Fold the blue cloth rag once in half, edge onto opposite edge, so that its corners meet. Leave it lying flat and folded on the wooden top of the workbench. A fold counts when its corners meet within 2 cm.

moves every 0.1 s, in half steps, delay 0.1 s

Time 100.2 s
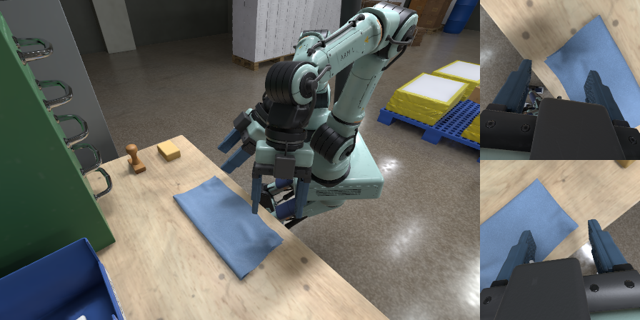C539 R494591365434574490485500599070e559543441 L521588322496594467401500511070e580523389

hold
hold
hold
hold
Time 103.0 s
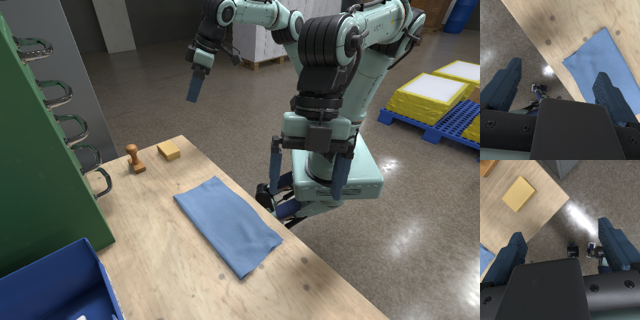C539 R468572420463593497493500600094e543537471 L531574320496595468401500511094e585523392

hold
hold
hold
hold
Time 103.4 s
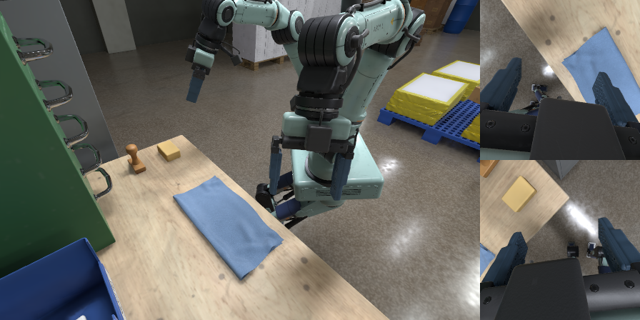C539 R468572420463593497493500600094e543537471 L531574320496595468401500511094e585523392

done
